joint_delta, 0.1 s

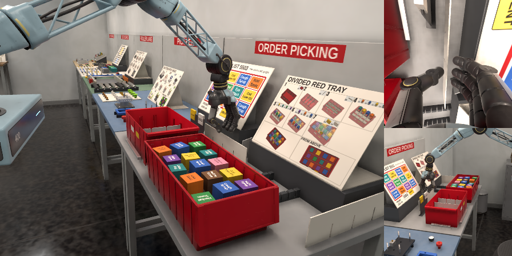R joints -29 59 -6 70 4 44 15, 853 372 125, 14 3 -99, 98 15 15, 17, tips 0 -22 176, 30 19 178, 0 19 178, -30 20 178. Torso joints 628. Base. Camera 380 -726 508, 27 91 -31, 96 -28 2

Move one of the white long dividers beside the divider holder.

R494513488501518486489501t500500500i500500500m500500500r500500500 B500500500
